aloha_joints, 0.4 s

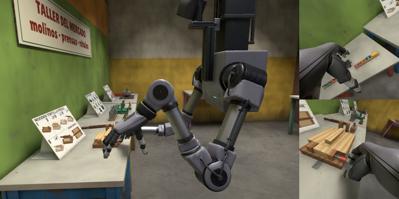R joints 19 3 73 -36 -73 102, 573 -404 48, 38 0 -93, 0 -100 0, 27, tips 15 26 124, 22 68 125, 5 68 125, -11 40 66, -27 38 59. L joints 21 16 135 17 -115 13, 464 308 302, 4 -1 -100, -100 0 -4, 96, tips 15 12 123, 26 -106 124, 5 -106 125, -16 -106 122, -40 -102 103. Torso joints 518. Base. Camera 409 881 566, -4 -99 -17, -100 4 -1
[0.364, 0.281, 2.360, 0.304, -2.012, 0.226, 1.00, 0.015, 0.012, 0.123, 0.026, -0.106, 0.124, 0.005, -0.106, 0.125, -0.016, -0.106, 0.122, -0.040, -0.102, 0.103, 0.325, 0.059, 1.277, -0.621, -1.278, 1.775, 0.28, 0.015, 0.026, 0.124, 0.022, 0.068, 0.125, 0.005, 0.068, 0.125, -0.011, 0.040, 0.066, -0.027, 0.038, 0.059, 0.518, 0.000, 0.000, 0.000]

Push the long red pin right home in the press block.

[0.364, 0.281, 2.360, 0.304, -2.012, 0.226, 1.00, 0.015, 0.012, 0.123, 0.026, -0.105, 0.124, 0.005, -0.106, 0.125, -0.016, -0.106, 0.122, -0.040, -0.102, 0.103, 0.359, 0.058, 1.224, -0.625, -1.262, 1.785, 0.28, 0.015, 0.026, 0.124, 0.023, 0.068, 0.125, 0.005, 0.068, 0.125, -0.011, 0.040, 0.066, -0.027, 0.038, 0.060, 0.518, 0.000, 0.000, 0.000]
